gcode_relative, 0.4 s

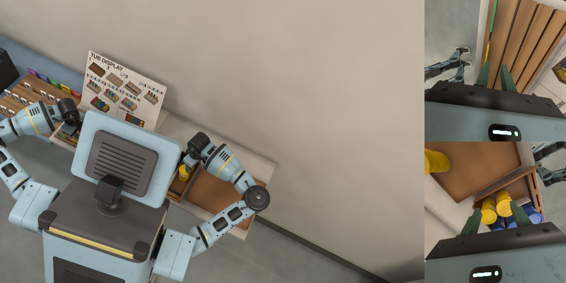R 456 -194 996, -1 1 -100, -91 41 1, 63. L 452 364 939, 1 0 -100, 99 -16 1, 24. Base. Camera -170 -263 2335, 50 2 -86, 28 -95 14

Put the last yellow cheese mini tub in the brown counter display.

T1 G91 G1 X19.5 Y-42.3 Z-0.4 A0.2 B0.1 C-38.6 S63.0
